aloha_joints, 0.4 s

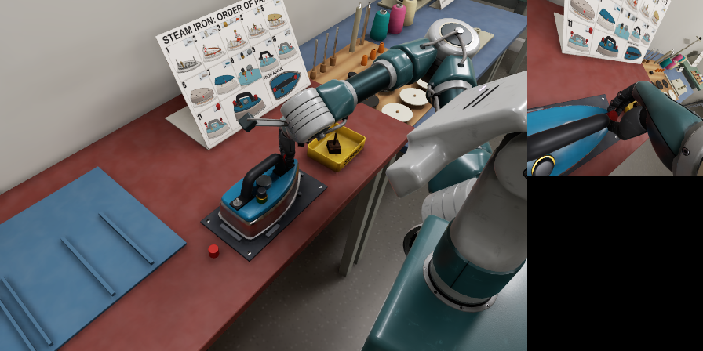R joints 124 62 -113 135 -106 105 -60, 418 -247 103, 0 0 -100, 59 -81 0, 12, tips 14 31 124, 24 58 125, 6 58 125, -10 42 56, -22 42 51. Torso joints 550. Base. Camera 113 308 707, 38 -57 -72, -83 -56 0
[2.168, 1.090, -1.978, 2.354, -1.846, 1.827, -1.052, 0.12, 0.014, 0.031, 0.124, 0.024, 0.058, 0.125, 0.006, 0.058, 0.125, -0.010, 0.042, 0.056, -0.022, 0.042, 0.051, 0.550, 0.000, 0.000, 0.000]

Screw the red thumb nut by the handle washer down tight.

[2.162, 1.070, -1.973, 2.338, -1.823, 1.851, -0.998, 0.17, 0.014, 0.028, 0.124, 0.024, 0.060, 0.125, 0.006, 0.060, 0.125, -0.010, 0.042, 0.056, -0.021, 0.041, 0.052, 0.550, 0.000, 0.000, 0.000]
